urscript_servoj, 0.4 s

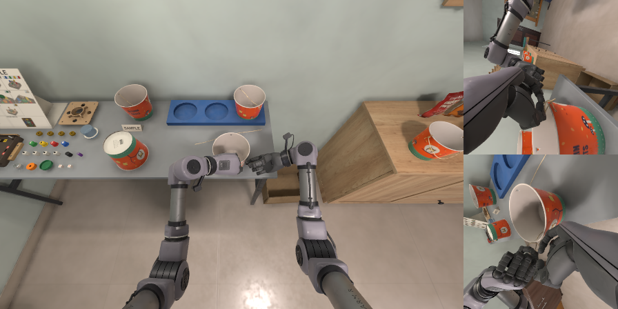R joints 23 3 87 68 -102 74, 504 -58 975, -38 92 9, 41 25 -88, 4, tips 15 33 108, 22 60 110, 5 43 74, -11 40 66, -27 37 60. L joints 13 -8 93 -138 79 71, 521 -8 952, 58 -20 -79, 18 98 -12, 0, tips 15 -41 109, 21 -49 109, 5 -45 63, -12 -43 56, -28 -40 51. Torso joints 502. Base. Head 0 62. Camera 224 0 1596, 47 0 -88, 0 -100 0
servoj([0.4052, 0.0479, 1.5103, 1.1871, -1.7840, 1.2954]) # right
rq_move(245) # right
set_thumb([0.015, 0.033, 0.108]) # right
set_index([0.022, 0.060, 0.110]) # right
set_middle([0.005, 0.043, 0.074]) # right
set_ring([-0.011, 0.040, 0.066]) # right
set_little([-0.027, 0.037, 0.060]) # right
servoj([0.2299, -0.1398, 1.6227, -2.4112, 1.3874, 1.2443]) # left
rq_move(255) # left
set_thumb([0.015, -0.041, 0.109]) # left
set_index([0.021, -0.049, 0.109]) # left
set_middle([0.005, -0.045, 0.063]) # left
set_ring([-0.012, -0.043, 0.056]) # left
set_little([-0.028, -0.040, 0.051]) # left
set_torso([0.502])
set_base([0.000, 0.000, 0.0000])
set_head([0.0015, 1.0831])

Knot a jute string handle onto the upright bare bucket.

servoj([0.5877, 0.0005, 1.3119, 1.0883, -1.8349, 0.6395]) # right
rq_move(244) # right
set_ring([-0.012, 0.040, 0.066]) # right
set_little([-0.027, 0.037, 0.059]) # right
servoj([0.1335, -0.0960, 1.6098, -2.2100, 1.3646, 0.4535]) # left
rq_move(254) # left
set_thumb([0.017, -0.048, 0.105]) # left
set_index([0.021, -0.041, 0.105]) # left
set_little([-0.027, -0.039, 0.051]) # left
set_base([0.000, 0.000, 0.0003])
